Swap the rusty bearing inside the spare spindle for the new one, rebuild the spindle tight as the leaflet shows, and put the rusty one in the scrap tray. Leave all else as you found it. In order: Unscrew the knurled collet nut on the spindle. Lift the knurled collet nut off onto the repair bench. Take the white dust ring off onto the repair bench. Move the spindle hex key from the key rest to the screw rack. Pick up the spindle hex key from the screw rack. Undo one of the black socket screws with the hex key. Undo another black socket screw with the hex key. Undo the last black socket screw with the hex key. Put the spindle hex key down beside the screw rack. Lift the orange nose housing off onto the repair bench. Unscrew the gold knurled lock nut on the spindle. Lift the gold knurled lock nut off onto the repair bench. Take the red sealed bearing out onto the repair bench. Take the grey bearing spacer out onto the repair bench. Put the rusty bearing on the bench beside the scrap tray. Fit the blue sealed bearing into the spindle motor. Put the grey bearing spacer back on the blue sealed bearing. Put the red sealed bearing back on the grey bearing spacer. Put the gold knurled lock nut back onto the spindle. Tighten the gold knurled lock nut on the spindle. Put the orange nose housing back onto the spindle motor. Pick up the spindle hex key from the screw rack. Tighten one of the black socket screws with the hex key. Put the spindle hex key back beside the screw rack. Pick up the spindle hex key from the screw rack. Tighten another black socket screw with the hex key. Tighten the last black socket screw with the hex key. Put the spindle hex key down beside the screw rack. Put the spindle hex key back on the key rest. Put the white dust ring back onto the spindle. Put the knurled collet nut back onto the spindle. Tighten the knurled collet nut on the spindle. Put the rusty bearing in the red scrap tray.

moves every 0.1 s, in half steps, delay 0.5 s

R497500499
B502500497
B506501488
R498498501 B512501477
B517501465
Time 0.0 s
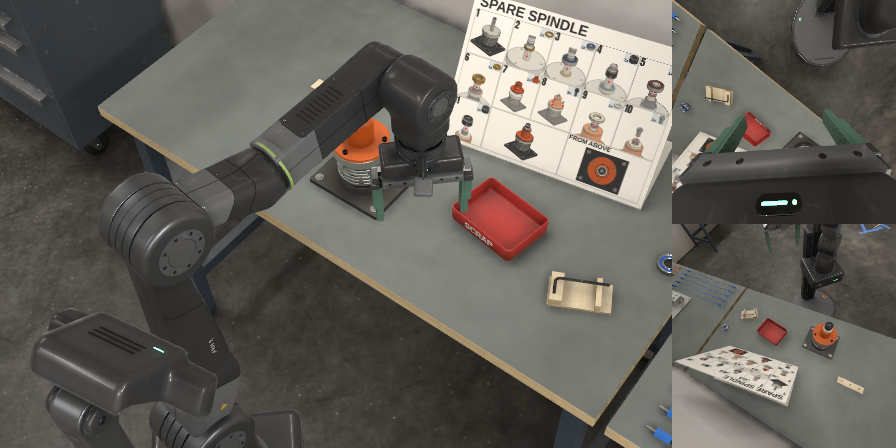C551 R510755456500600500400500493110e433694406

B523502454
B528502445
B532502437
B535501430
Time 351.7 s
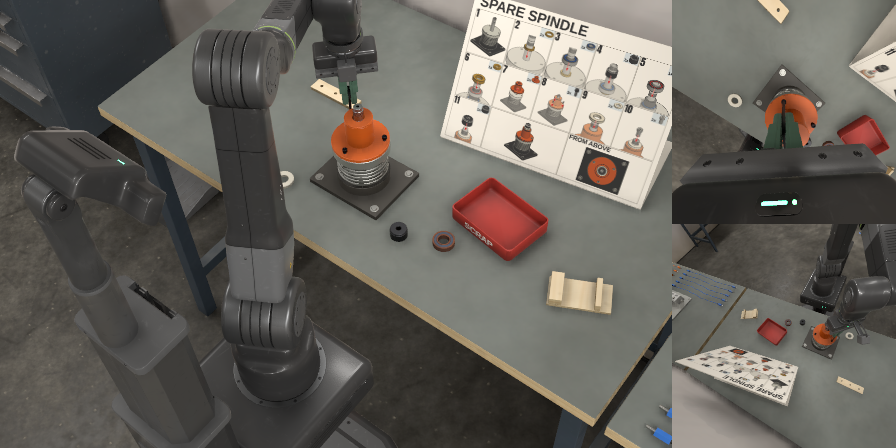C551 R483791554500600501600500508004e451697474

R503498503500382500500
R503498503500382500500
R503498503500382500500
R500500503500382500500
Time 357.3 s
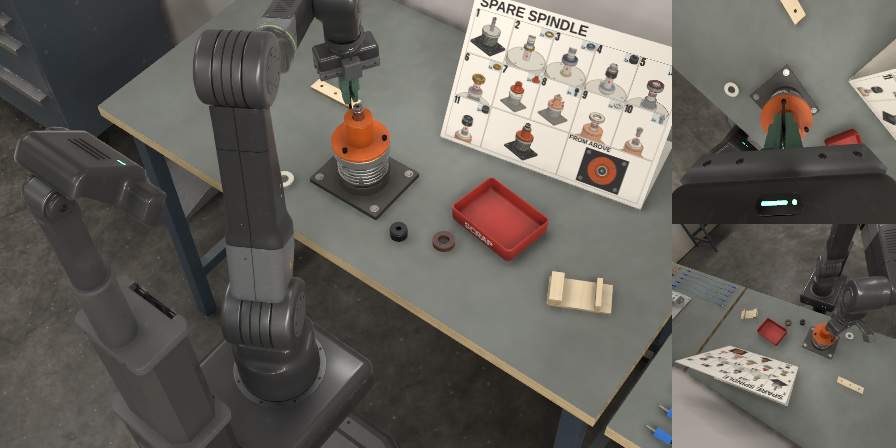C551 R483791554500600501598500520004e451697474

R502492499501454502500
R504496499501410502500
R506498500500388500500
R504498502500386500500
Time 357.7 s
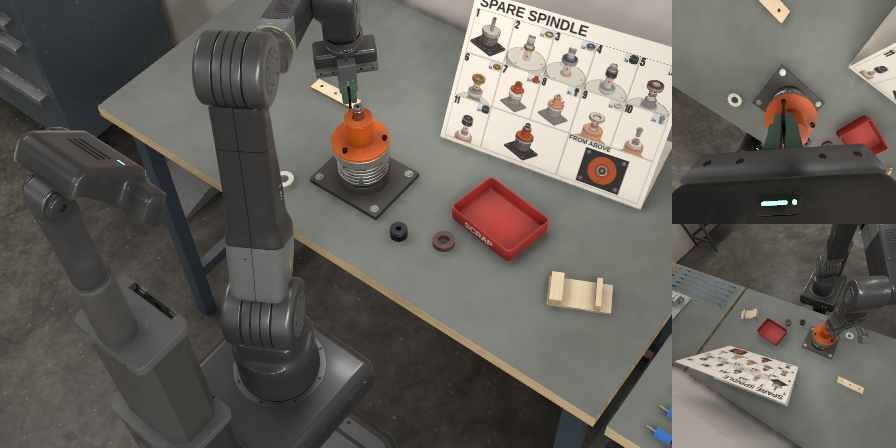C551 R483791554500600501600499509004e451697474

R503498503500386500500
R503498503500386500500
R501500504500384500500
R500500503500384500500
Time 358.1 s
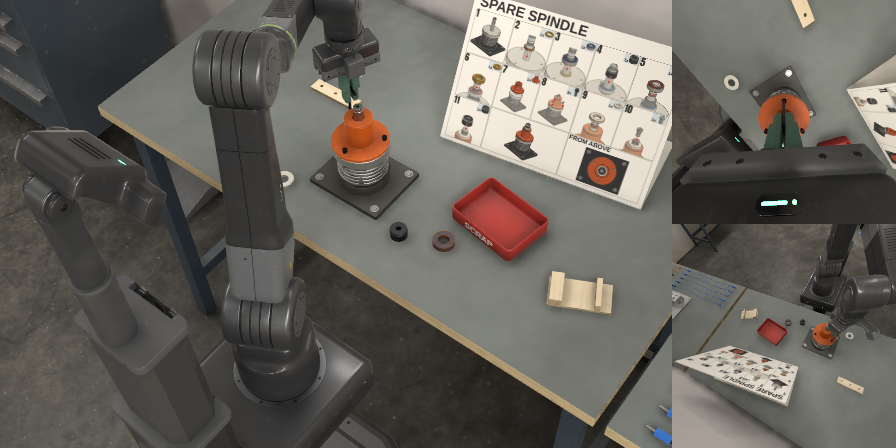C551 R483790554500600501591500541004e451697474

R498500501500384500500
R498498501500386500500
R497498503500386500500
R497500503500384500500
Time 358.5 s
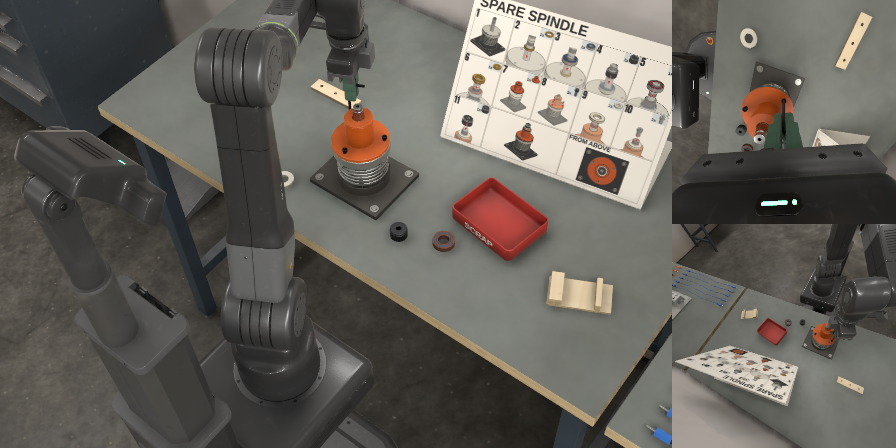C551 R484790555499600500519500598004e452697475

R496500501500384500500
R494498500500386500500
R494498500500386500500
R495498497500384500500
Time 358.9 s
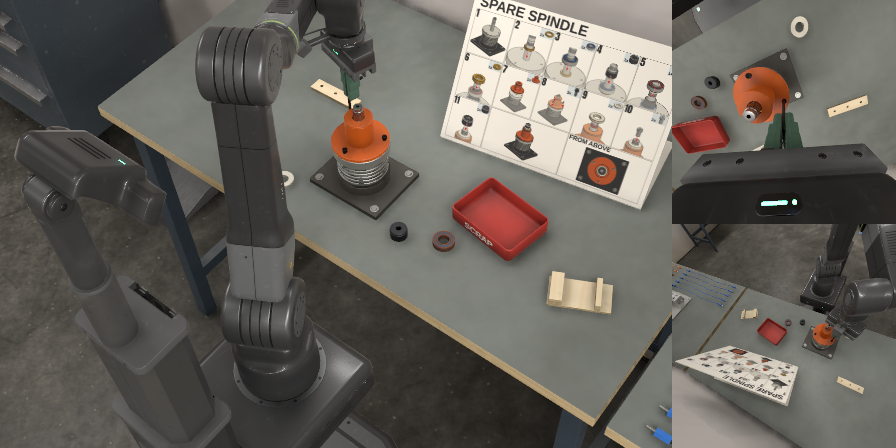C551 R484790556499600500438500578004e452698476

R496498495500384500500
R496498495500384500500
R496500495500386500500
R498500494500386500500
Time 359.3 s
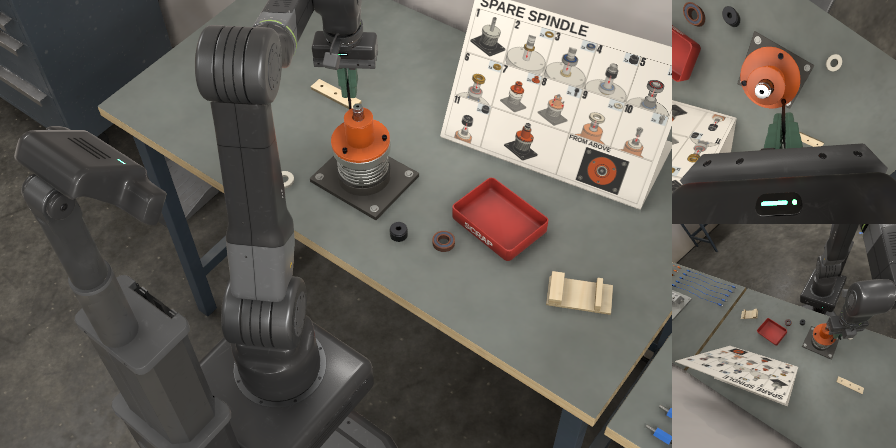C551 R483790557500600499400500504004e451698477

R499500493500384500500
R499498493500384500500
R499498493500384500500
R500498494501386502500
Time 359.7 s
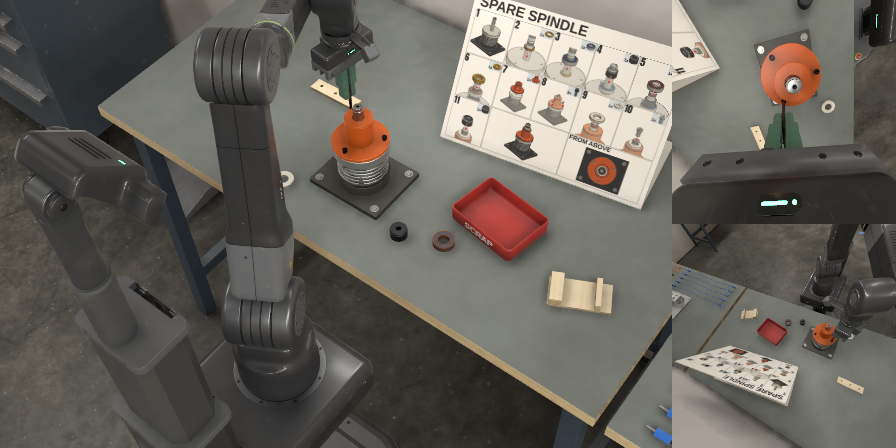C551 R482790556501600499432500427004e451698476

R502498493501386502500
R502498493500392500500
R502500496500432500500
R500500497500476500500
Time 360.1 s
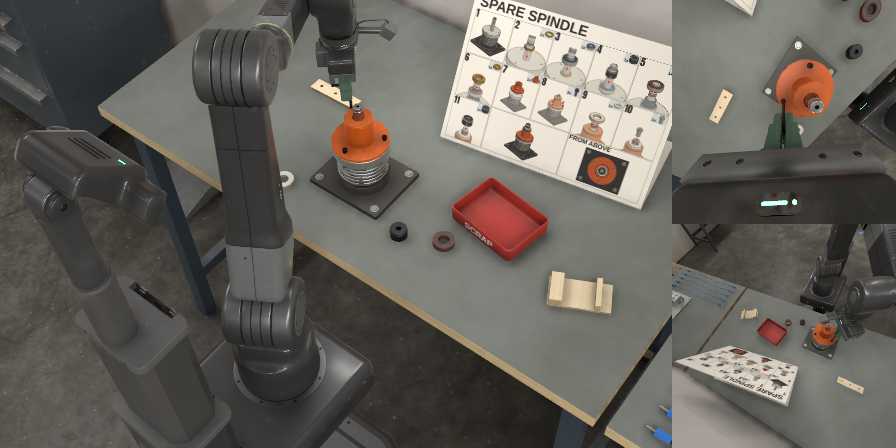C551 R481790555501600500510500401004e451697475

hold
hold
R502506499500498500500
R502512499500506500500
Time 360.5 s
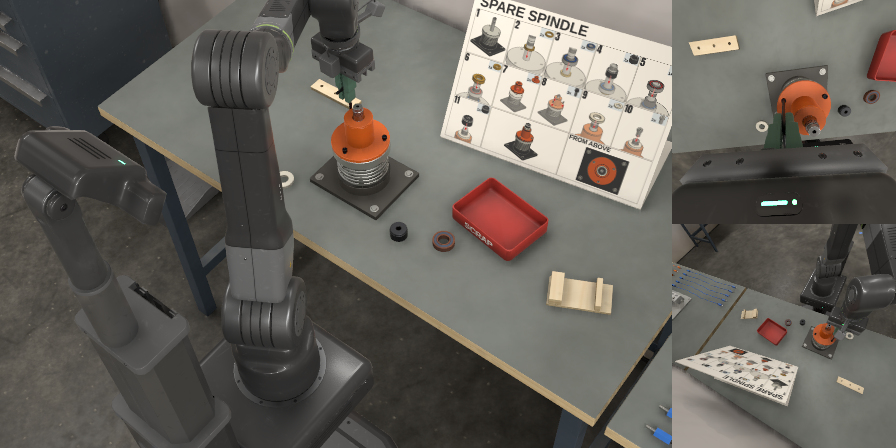C551 R482790554501600500578500438004e451697474

R499510498500548500500
R498510501500592500500
R498510504500612500500
R498510504500616500500
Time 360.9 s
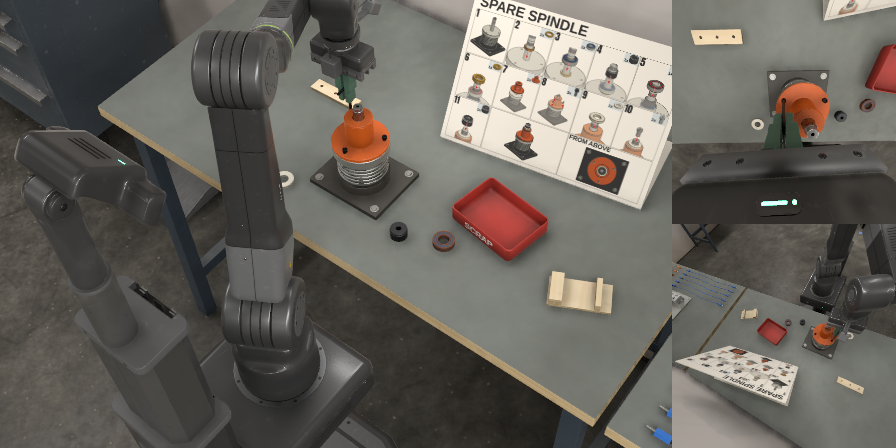C551 R482790554500600500581500441004e451697474

R500510503500616500500
R501510504500616500500
R503510503498616501500
R504512502498618501500
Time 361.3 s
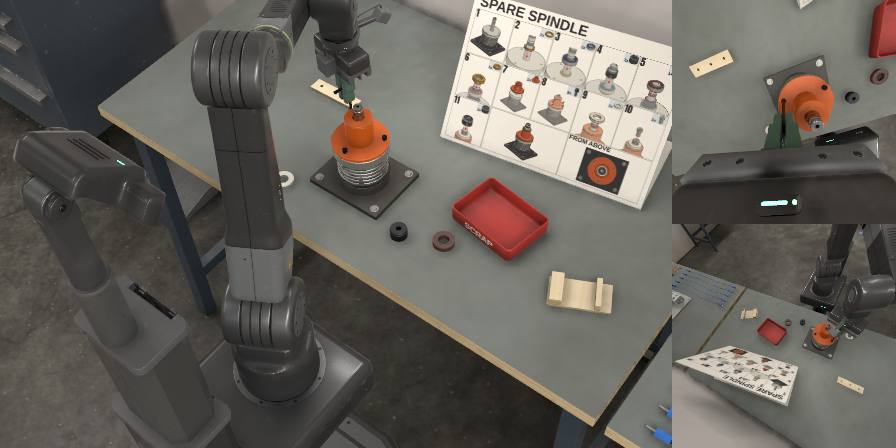C551 R481790555501600501548500412004e451697474

R504512502500618500500
R506512500499616498500
R506512500497616500500
R507512499498618501500
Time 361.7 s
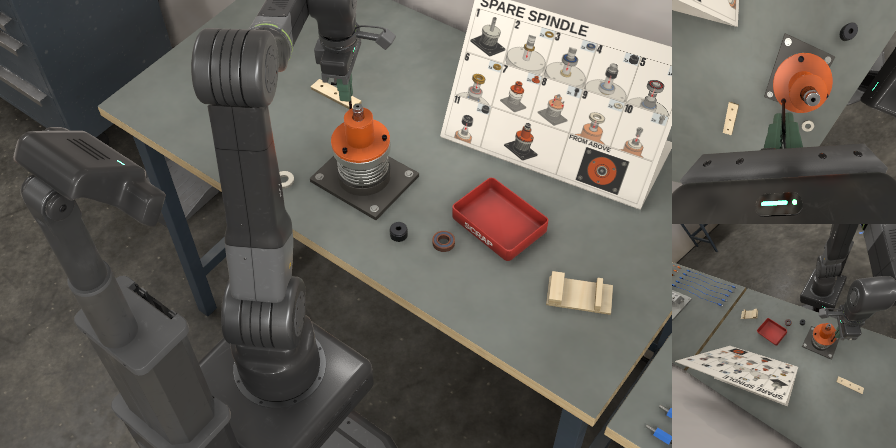C551 R481790556501600501476501403004e451697475

R507512496500618500500
R506512495500616500500
R506512495498616501500
R505512493498618501500
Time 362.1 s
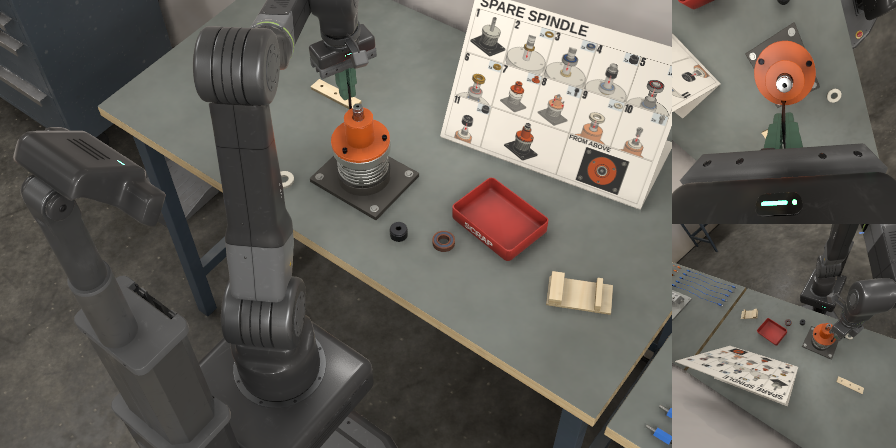C551 R482790557501600500407501464004e451698476

R502512493497618500500
R502512493497616500500
R501512492498616501500
R501512492500618500500
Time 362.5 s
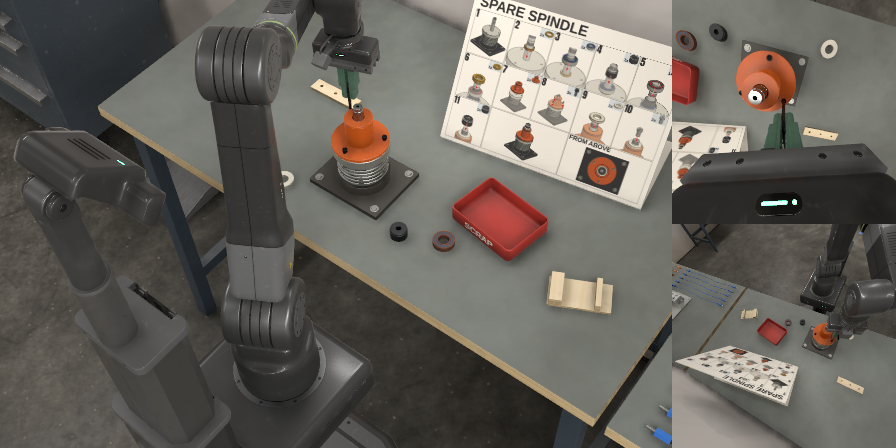C551 R483790557500600500407500538004e452698477

R498512491500618500500
R496512493498616501500
R496512495498616501500
R496512495498616501500
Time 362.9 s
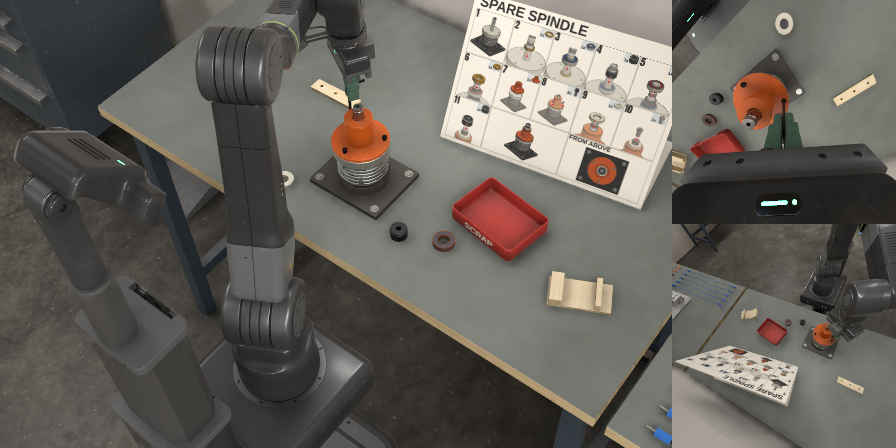C551 R484790556499600500478500598004e452698477

R495512497498616501500
R495512497498610501500
R496512498498570501500
R499512498500526500500
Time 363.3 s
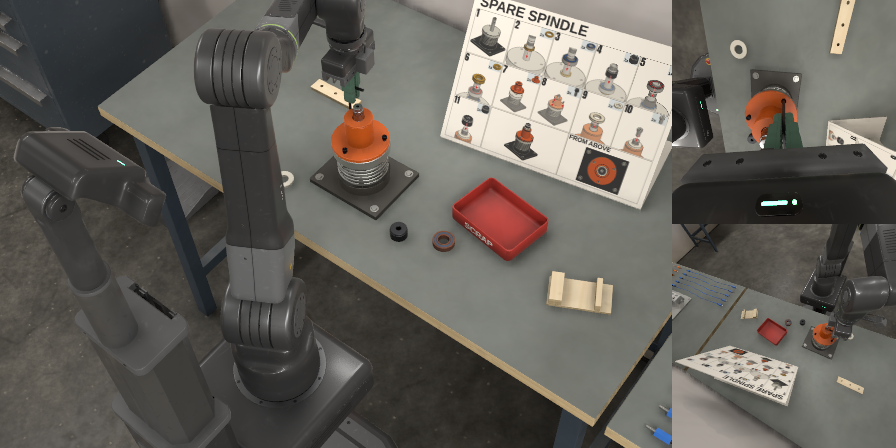C551 R484791554499600501560499580004e452697475

hold
hold
R499488498
R500470500498494501500
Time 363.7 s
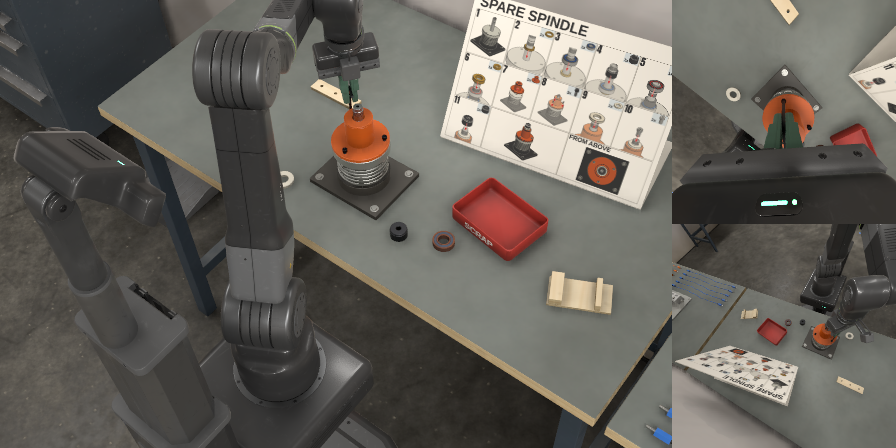C551 R483791554500600501598500520004e451697474

R503470500500452500500
R504486499500408500500
R504498499500386500500
R504500502500382500500
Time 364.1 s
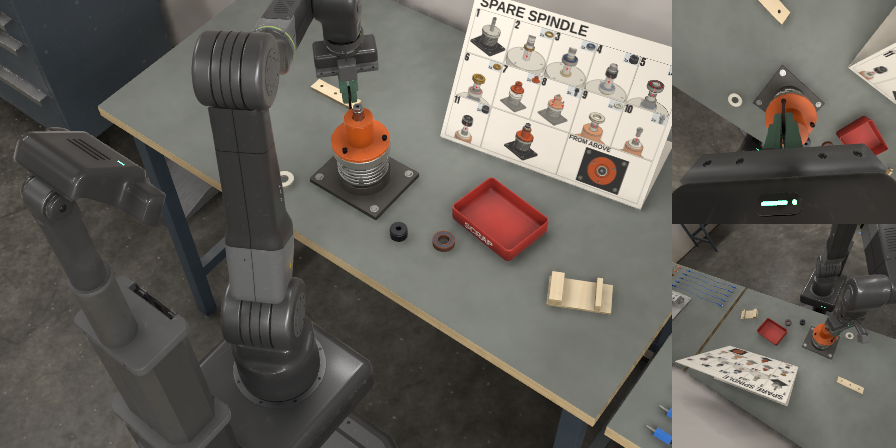C551 R483790554500600502600500509004e451697474

R504500505500382500500
R503498503500382500500
R503498503500382500500
R500498503500382500500
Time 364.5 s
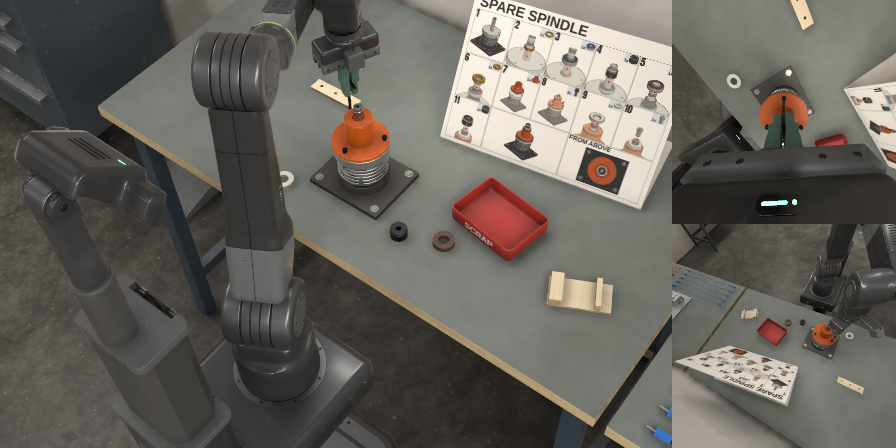C551 R483786554499600501586500552004e451697472

R497500503500380500500
R497500503500380500500
R497500503500382500500
R496500501500382500500
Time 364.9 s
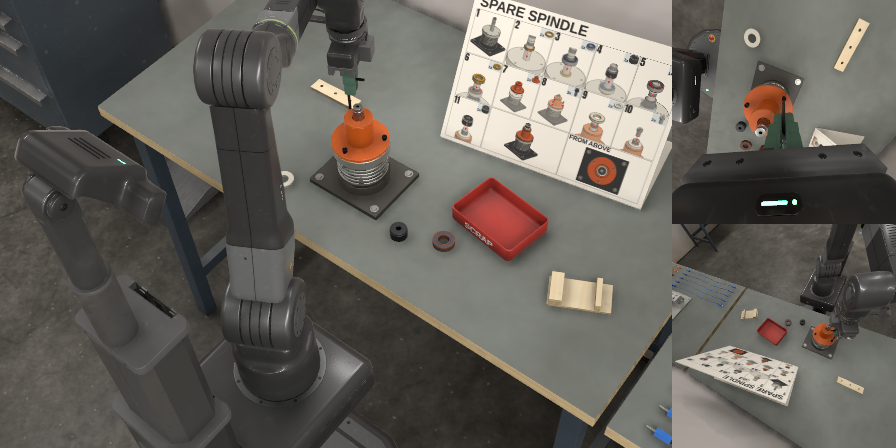C551 R484786555499600500515500599004e452697474

R496500501500382500500
R496498498500382500500
R496498498500382500500
R495498497500382500500
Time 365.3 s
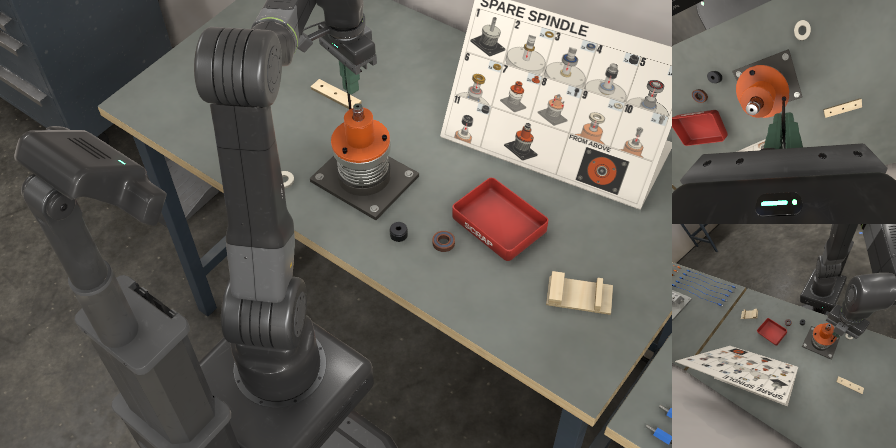C551 R484786556499600499433500574004e452697475

R495500497500380500500
R495500494500380500500
R496500493500382500500
R498498494500382500500
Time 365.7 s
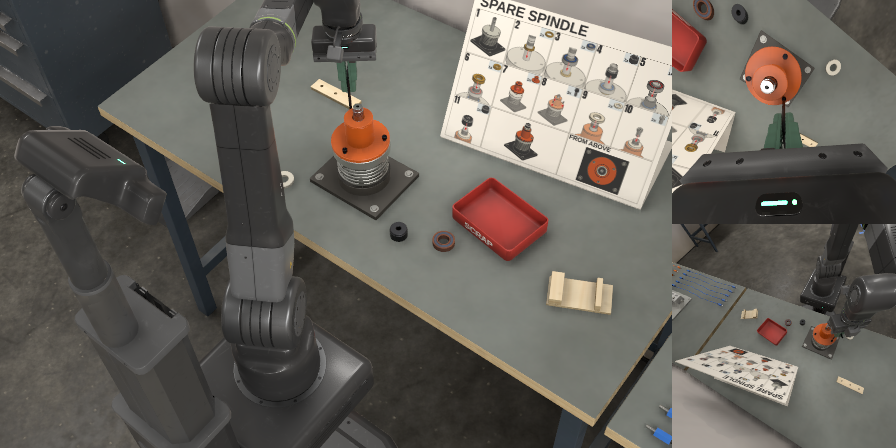C551 R483786557500600499400500495004e451697476

R499498493500382500500
R499498493501382502500
R502498493501382502500
R502498493500388500500
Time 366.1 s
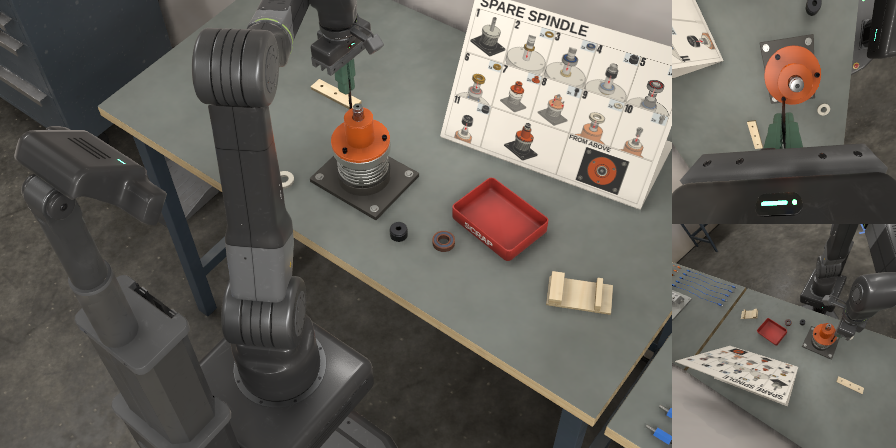C551 R482786556501600499440500420004e451697475

R502500496500430500500
R500500497500474500500
hold
hold
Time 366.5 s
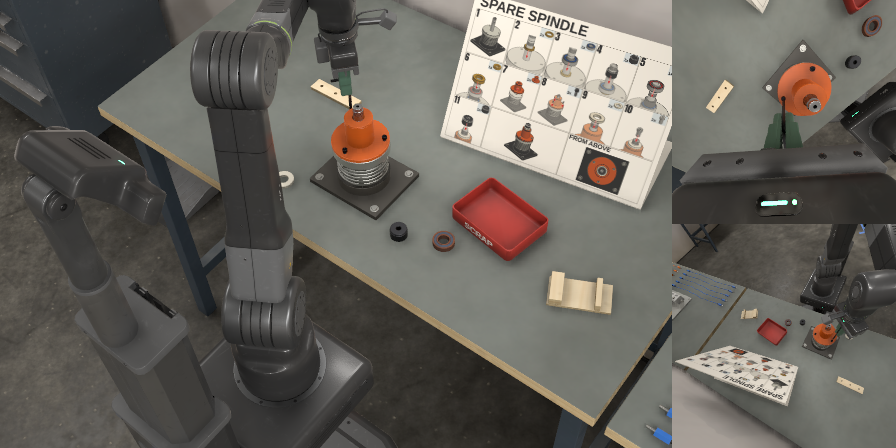C551 R481786555501600500524500403004e450697473

R499514498
R499526498
R499522498
hold
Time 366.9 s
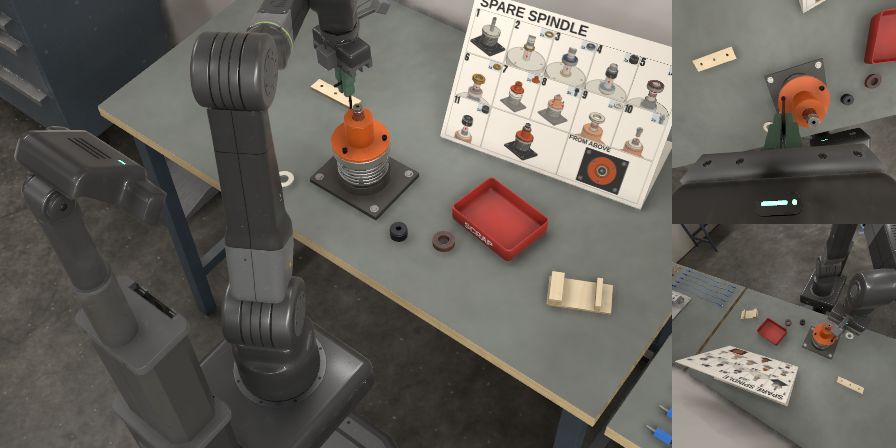C551 R482786555501600500562500422004e451697473

hold
hold
R500504497
R502510499500508500500
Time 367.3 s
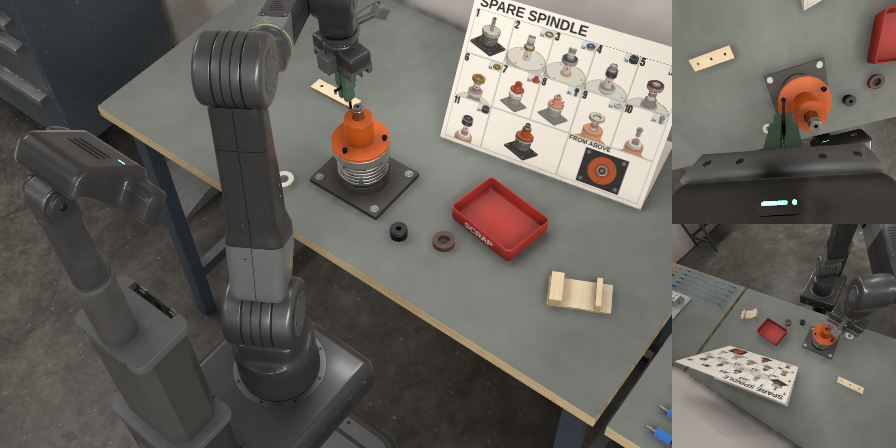C551 R481790555501600500562500421004e451697474

R500510500500550500500
R498510501500594500500
R498510504500614500500
R501510504500618500500
R501510504498620501500
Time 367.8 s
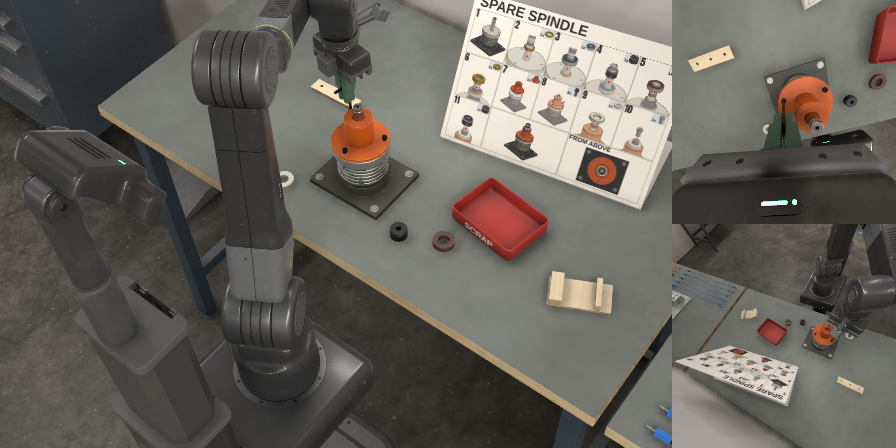C551 R481791555501600500562500421004e451697474

R503510503498620501500
R504510502500620500500
R504510502500620500500
R506510500500620500500
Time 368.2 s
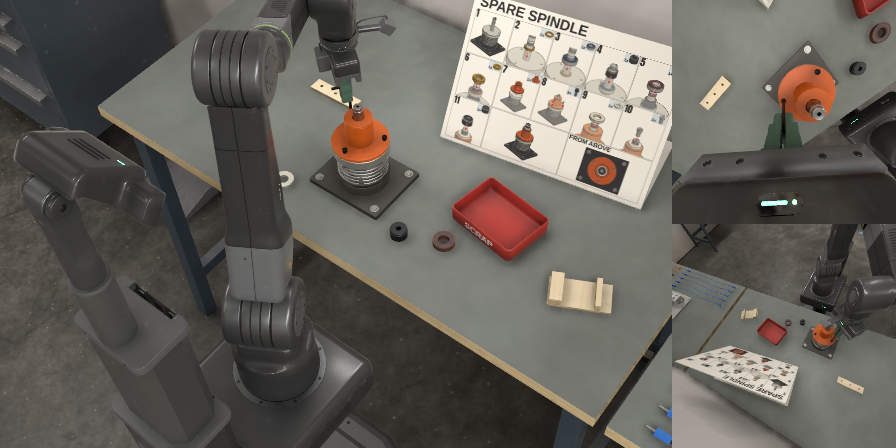C551 R481791555501600501521500402004e451697475

R507510499498620501500
R506510498498620501500
R505510496500620500500
R506510495500620500500
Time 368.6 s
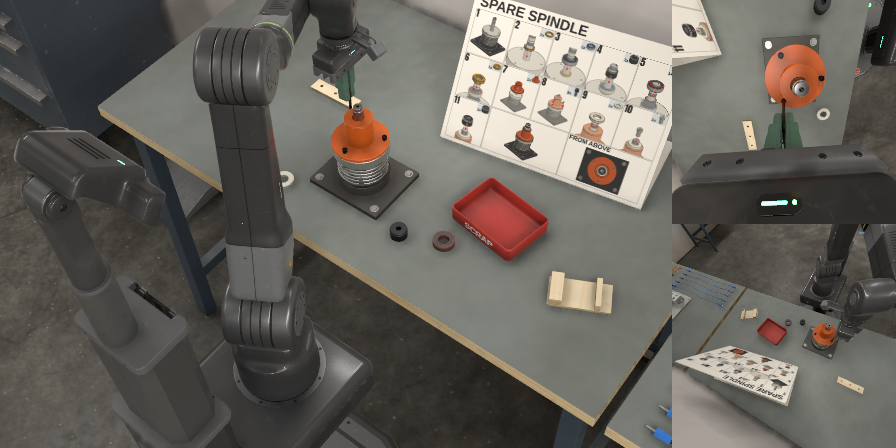C551 R482791556501600500430500429004e451698476

R505510493498620501500
R505510493498622501500
R502510493498620501500
R501510492498620501500
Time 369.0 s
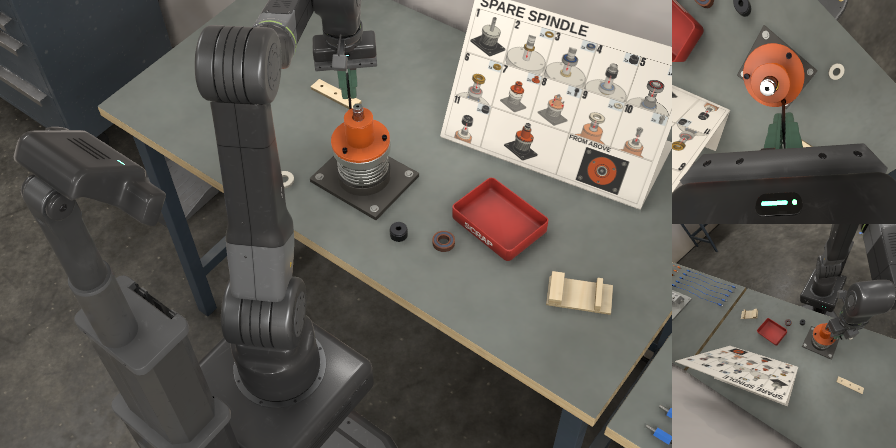C551 R483791557500600500400500498004e452698477

R499510493500620500500
R498510491500620500500
R496510493498620501500
R495510494498620501500
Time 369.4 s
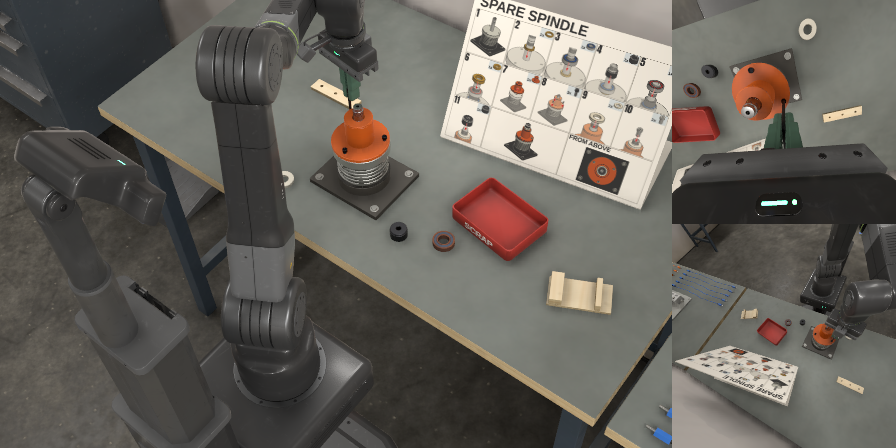C551 R484791556499600500444500583004e452698477

R496510495498620501500
R495510497498620501500
R495510497498612501500
R496510498500572500500
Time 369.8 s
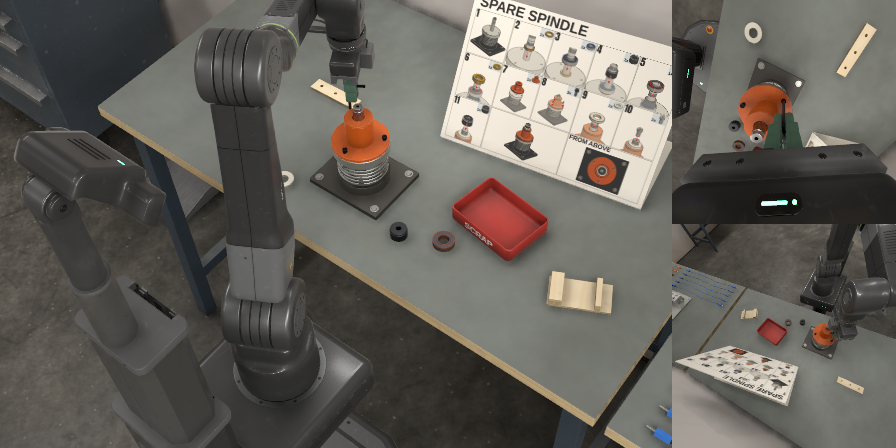C551 R484791555500600501528499596004e452697475

hold
hold
hold
R499488498
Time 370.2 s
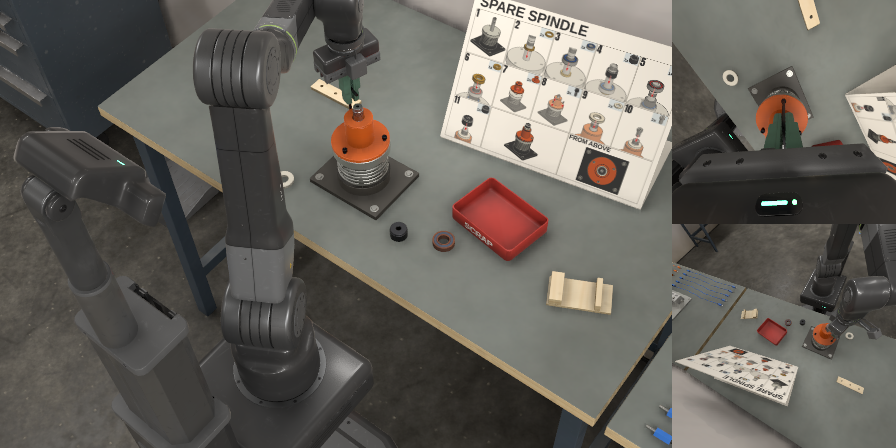C551 R483791554500600501592500539004e451697474

R499468498500494500500
R502470499500452500500
R506488500500406500500
R506498500498386501500
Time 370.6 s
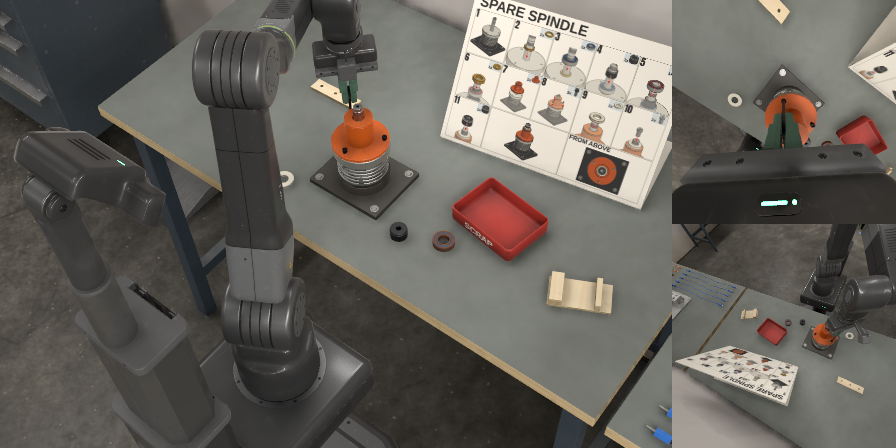C551 R483791554500600501600499509004e451697474

R504500502498384501500
R504500502501382502500
R503498503501382502500
R501498504500382500500
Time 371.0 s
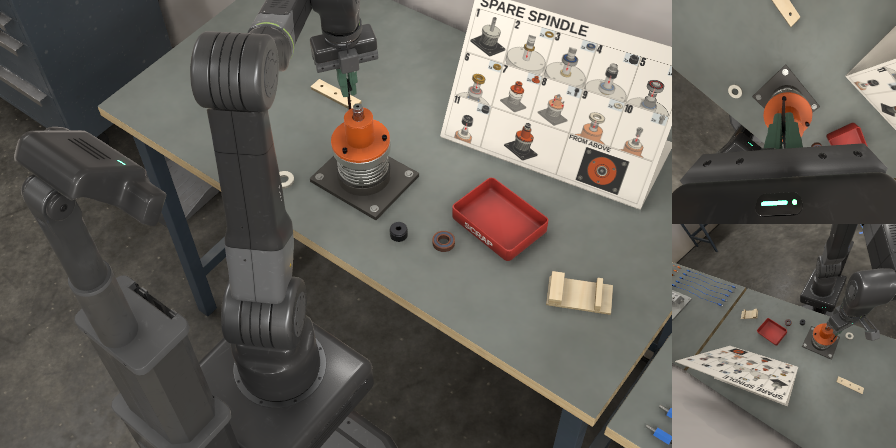C551 R483786554500600501595499532004e451697472

R500498503500382500500
R498500501500380500500
R498500501500380500500
R497500503500382500500
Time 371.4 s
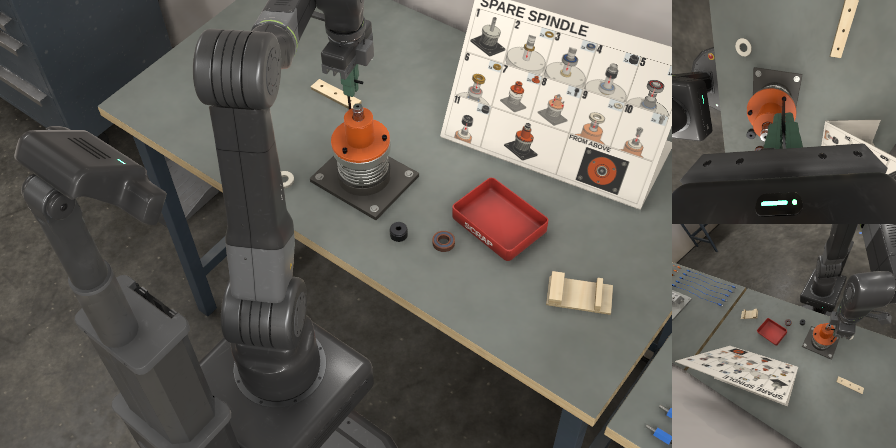C551 R484787555499600500536500593004e451697474

R496498501500382500500
R496498501500382500500
R494498500500382500500
R494500500500382500500
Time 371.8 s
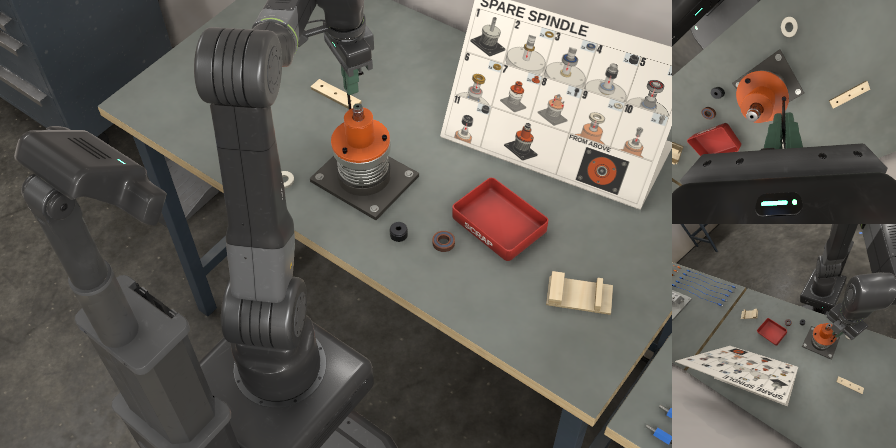C551 R484786556499600500451500587004e452697475

R495500497500382500500
R496500495500382500500
R496498495500380500500
R496498493500380500500
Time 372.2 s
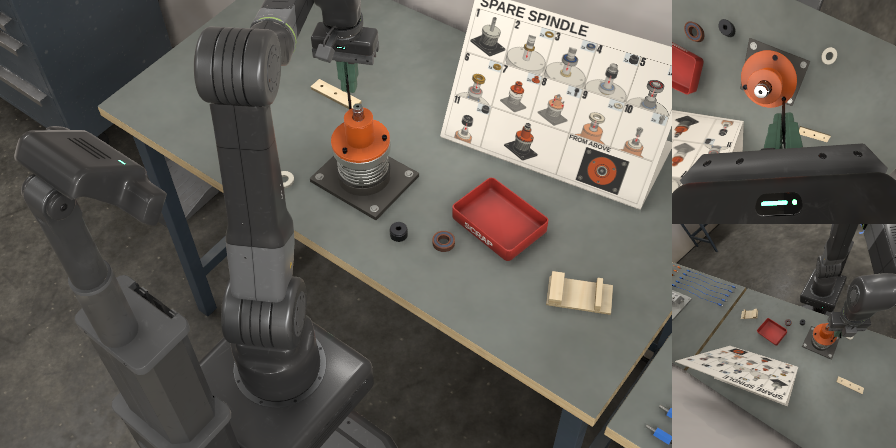C551 R483786557500600499404500528004e451697476

R496498493500382500500
R499498493501382502500
R500498494501382502500
R502500493500382500500
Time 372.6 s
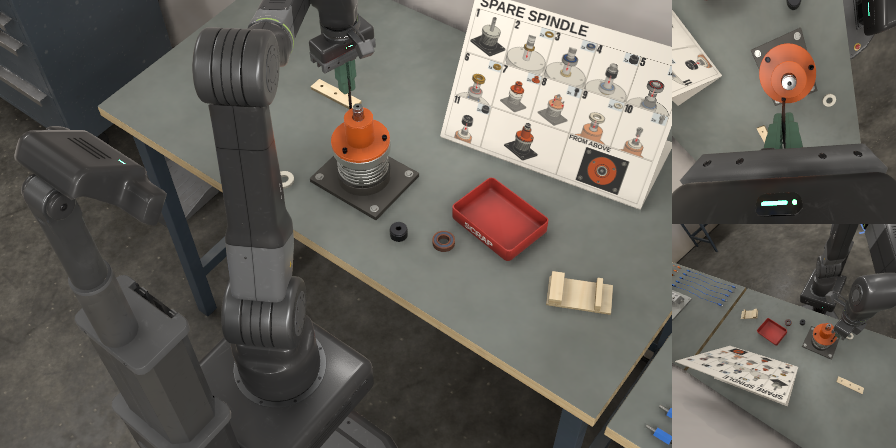C551 R482786556501600499417500444004e451697475

R500500494502390499500
R500500494500430500500
R500498497500474500500
hold
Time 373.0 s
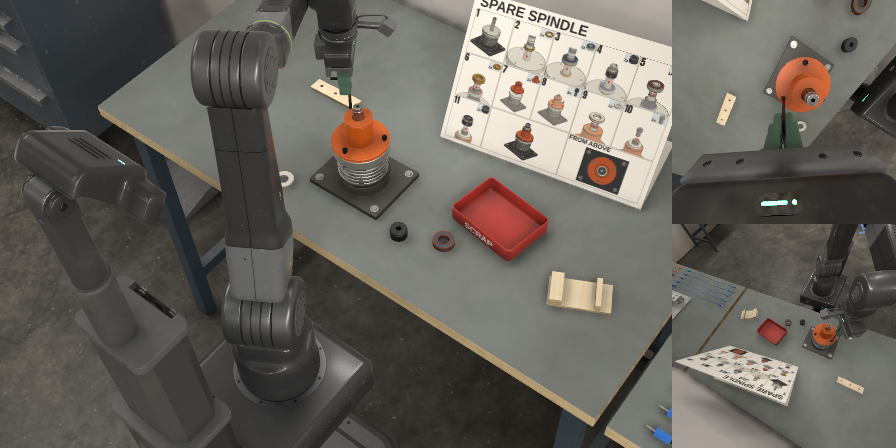C551 R481786555501600500502500400004e451697474

hold
R500500497500500500500
hold
R500508497
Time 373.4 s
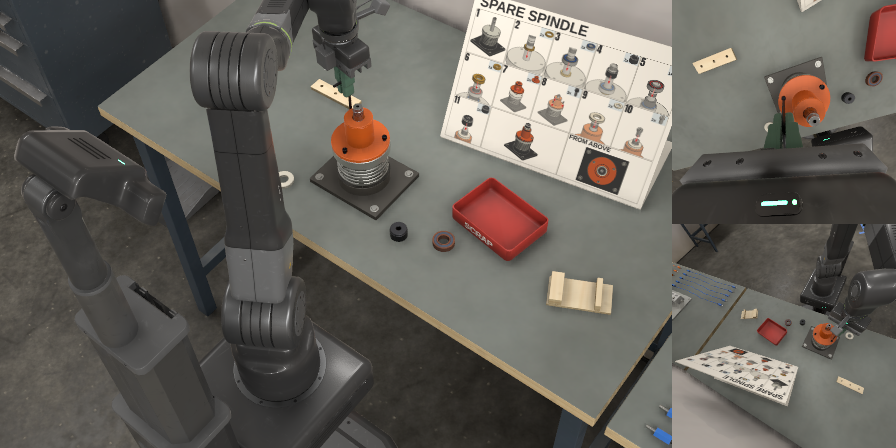C551 R481786555501600500560500420004e450697473

R499522496
R500524494
R500512497
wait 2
R500504497
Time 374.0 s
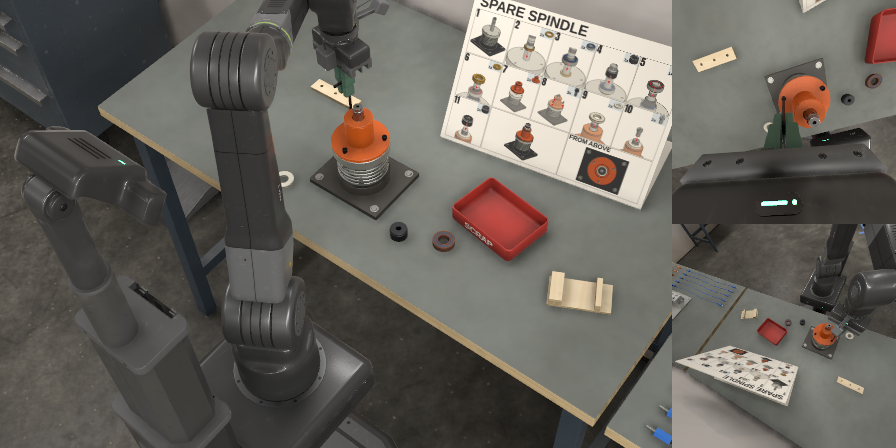C551 R482787555501600501562500421004e450697473

R502510499500506500500
R500512500500548500500
R500512503498594501500
R498512504498616501500
R500512503498620501500
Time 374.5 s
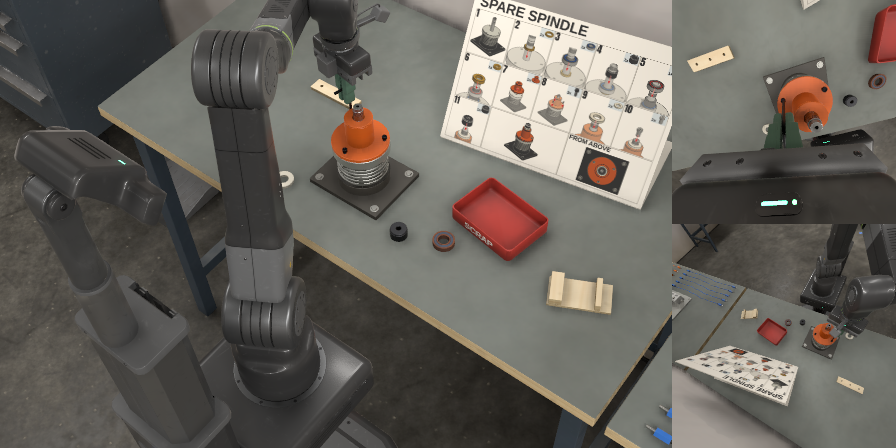C551 R481790554501600500561500421004e451697474

R500512503500620500500
R503512503498620501500
R503512503498620501500
R504512502498620501500
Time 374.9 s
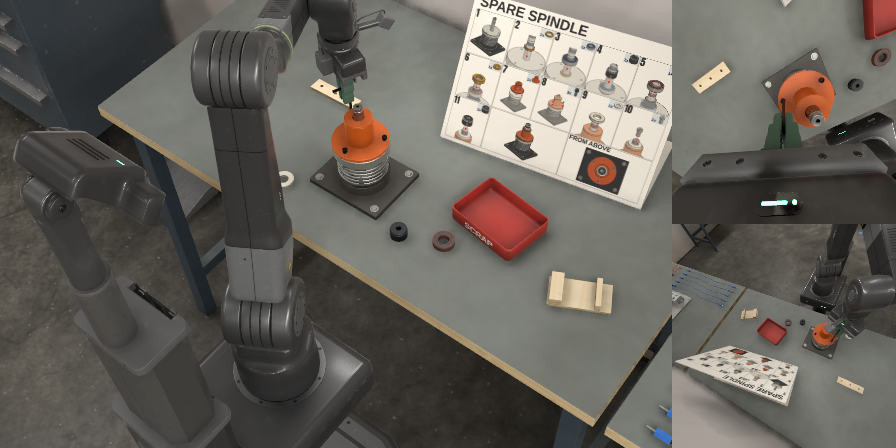C551 R481791554501600501541500409004e451697474

R506512500500620500500
R506512500501620502500
R504512499501620502500
R506512498498620501500
